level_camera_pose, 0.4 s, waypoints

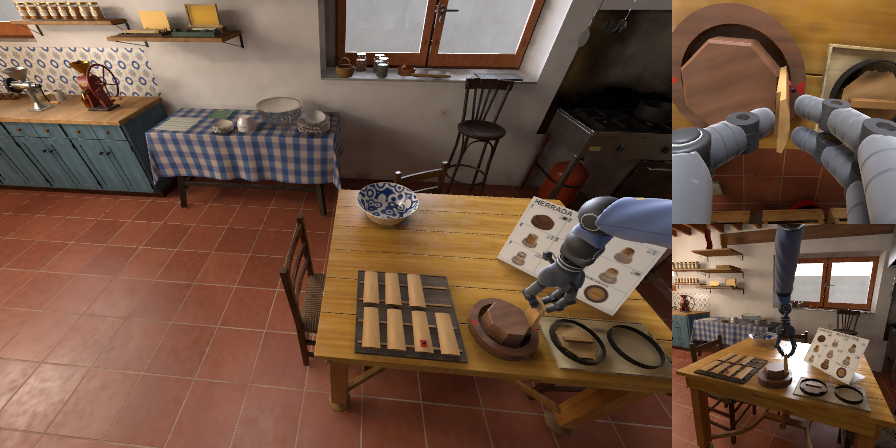R 644 770 488, 7 100 -1, 100 -7 -7, 15, tips 0 -19 176, 15 18 178, -15 18 178. Base. Camera 1743, 0 66 75, 100 1 0
R661692372507600499600493493015t500500500i500500500m500500500 B500500500

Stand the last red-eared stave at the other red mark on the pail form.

R656682372507600497597493476058t500478500i500521500m500522500
